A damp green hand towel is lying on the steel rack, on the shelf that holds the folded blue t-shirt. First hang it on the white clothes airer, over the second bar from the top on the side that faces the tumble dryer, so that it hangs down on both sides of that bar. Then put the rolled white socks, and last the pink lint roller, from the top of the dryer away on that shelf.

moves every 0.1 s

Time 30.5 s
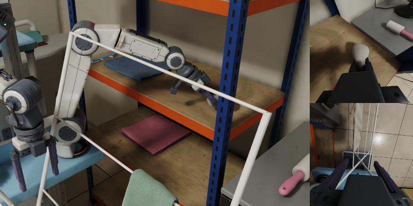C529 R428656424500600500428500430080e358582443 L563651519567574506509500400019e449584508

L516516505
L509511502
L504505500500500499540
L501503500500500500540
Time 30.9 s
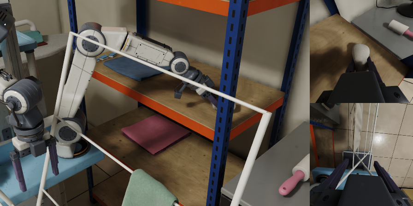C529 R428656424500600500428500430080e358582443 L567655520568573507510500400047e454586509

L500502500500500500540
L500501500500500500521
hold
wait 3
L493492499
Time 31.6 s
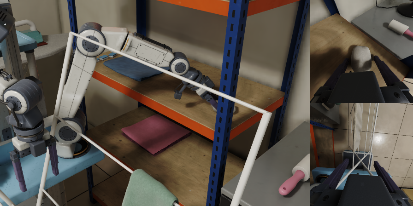C529 R428656424500600500428500430080e358582443 L567655520568573507510500400080e454586509

L486483498
L473470494498499500500
L463465487496498499496
L456470473491495498500
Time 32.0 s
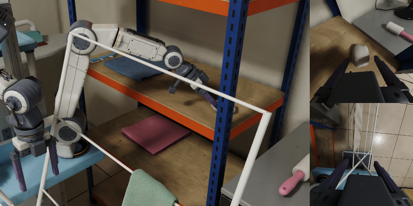C529 R428656424500600500428500430080e358582443 L560647518568573506511498401076e445584508

L454483459485493497497
L459496448480492497500
L468503442478492496497
L481508439477493495500
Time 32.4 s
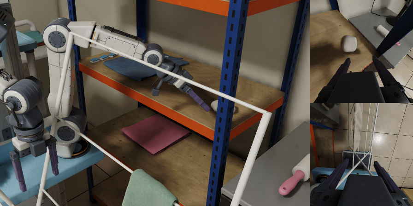C529 R428656424500600500428500430080e358582443 L546644504571571498519479404070e429582506

L493511438476493495497
L505514440476494494500
L513515443476494494497
L520516446476494494500
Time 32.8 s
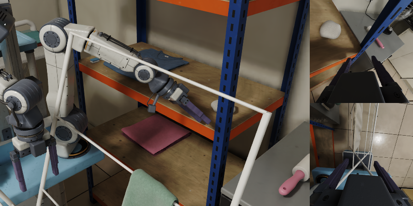C529 R428656424500600500428500430080e358582443 L545648484576564486524453415064e429582506

L526517449476494493497
L533518454476494492500
L538518459476494491500
L544517463477493490500
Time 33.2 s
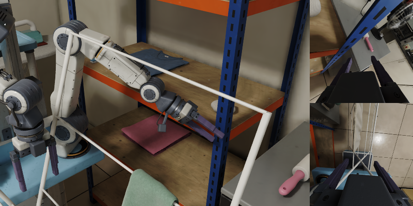C529 R428656424500600500428500430080e358582443 L553653471581554477525433430061e442583502

L547516467477493490500
L549516472478492490500
L549515476478491489497
L549514479479489489500
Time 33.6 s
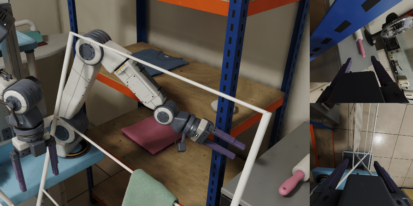C529 R428656424500600500428500430080e358582443 L570659459589537472522414454060e460589495

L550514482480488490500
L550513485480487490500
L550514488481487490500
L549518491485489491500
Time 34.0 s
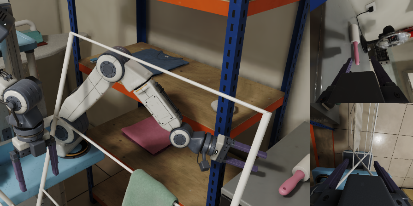C529 R428656424500600500428500430080e358582443 L586663453595521478517404478058e476600487

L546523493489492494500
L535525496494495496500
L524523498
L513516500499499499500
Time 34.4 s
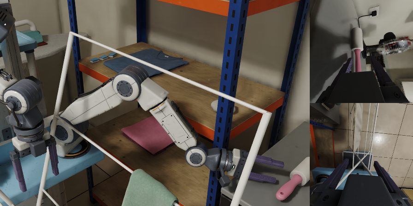C529 R428656424500600500428500430080e358582443 L599670450598514483512401489058e487612482

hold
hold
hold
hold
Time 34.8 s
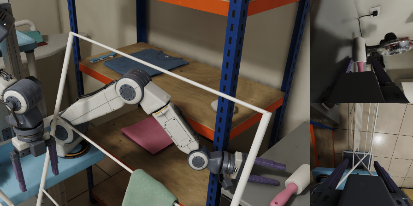C529 R428656424500600500428500430080e358582443 L600672450598514483512401490057e488613482

L498501496500503500500
L495499491499507501500
L492498484499511501500
L489498480498514501500
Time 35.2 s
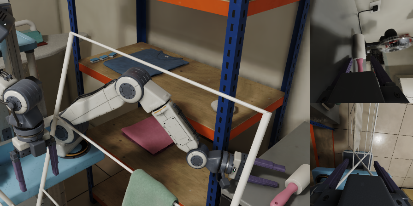C529 R428656424500600500428500430080e358582443 L598672447596514476512401490058e488612482

L488499479498515501500
L490501479498515501500
L500501480499512500500
L512501482499508500500
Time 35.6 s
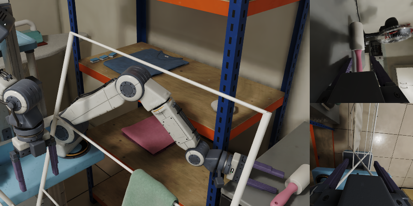C529 R428656424500600500428500430080e358582443 L596672440591514461511401490058e488612484

L521501484
L524500487
L523500489500501500500
L520500491
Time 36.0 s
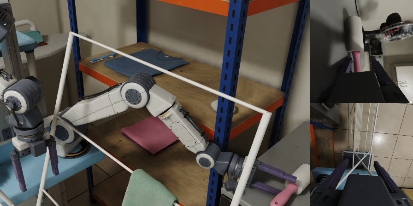C529 R428656424500600500428500430080e358582443 L604672436590514459511401490058e492617483

L514500494
L508500496500500500460
L504500498500500500460
L502499499500500500460
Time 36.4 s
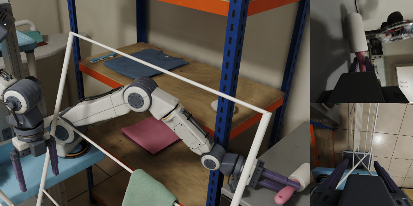C529 R428656424500600500428500430080e358582443 L606672435590514459511401490021e493620482

L501499499500500500479
hold
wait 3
L500498501
L499490501
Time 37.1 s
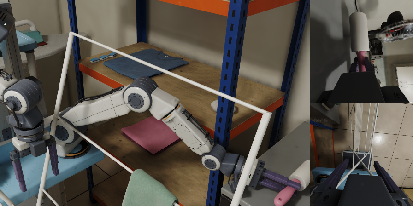C529 R428656424500600500428500430080e358582443 L607672434590514459511401490018e493620482

L498482502
L494477503
L491478504
L492485503
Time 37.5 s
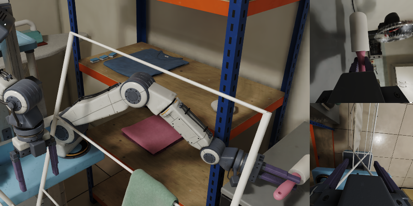C529 R428656424500600500428500430080e358582443 L605666435590514459511401490018e491616483

L495491502
hold
hold
hold
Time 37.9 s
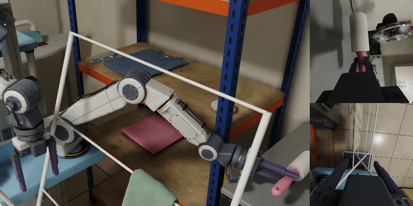C529 R428656424500600500428500430080e358582443 L604664436590514459511401490018e489614484

hold
L493494501501501498500
L486487503502502496500
L475476506504504493500
L466467508505505491500
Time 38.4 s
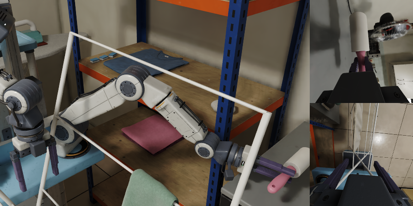C529 R428656424500600500428500430080e358582443 L600661437590512457507401488018e487611485

L456460510506506489500
L450456511506507488500
L447455512506507487500
L445455513506507487500
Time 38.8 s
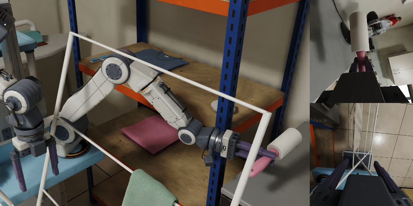C529 R428656424500600500428500430080e358582443 L585647440587503451493402482018e476599490

L444456512506507487500
L443456511506506487500
L443458509506506487500
L444460508505504487500
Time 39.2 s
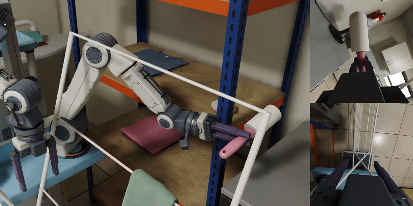C529 R428656424500600500428500430080e358582443 L567633444583494445478405476018e460589496

L446462506505503488500
L448463504504502489500
L449464503503500490500
L450464504502497490500
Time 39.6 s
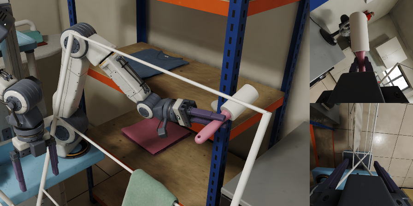C529 R428656424500600500428500430080e358582443 L549621447581486443466410473018e444583501

L451465509500494490500
L453465516499491490500
L460467527497488490500
L468470536495485492500
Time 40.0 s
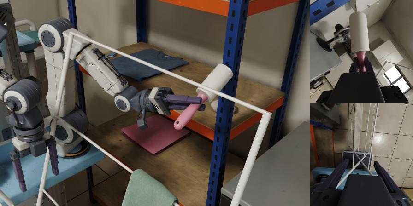C529 R428656424500600500428500430080e358582443 L534609451584477451458414470018e426582508

L482478546494483494500
L495485553493482497500
L508495557492482501500
L516503559492483505500
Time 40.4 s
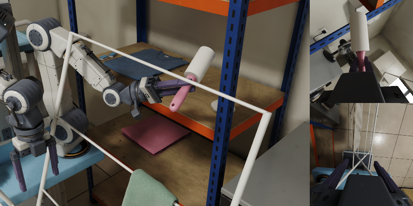C529 R428656424500600500428500430080e358582443 L531604467590470469461414469018e417583512

L520511560491484507500
L522517561491485508500
L521522563491485509500
L520526565491485510500
